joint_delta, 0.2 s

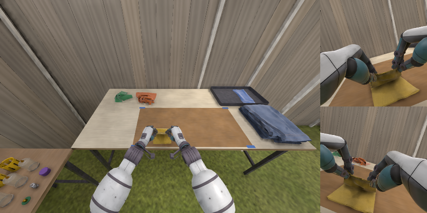R joints -2 17 -18 116 0 -26 31, 575 -65 871, 54 37 -76, 81 0 58, 0, tips 21 53 153, 36 64 155, 5 66 155. L joints 0 17 -22 115 -4 -26 36, 577 33 870, 53 -41 -74, -81 1 -58, 0, tips 17 -53 153, 26 -67 156, 5 -67 155. Torso joints 563. Base. Head 0 42. Camera 118 0 1551, 74 0 -67, 0 -100 0

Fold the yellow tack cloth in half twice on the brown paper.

R476487508476476578492500t504525489i493481492m501490495 L475484512476471577492500t507472488i503521492m501509495 B500500500 E500500
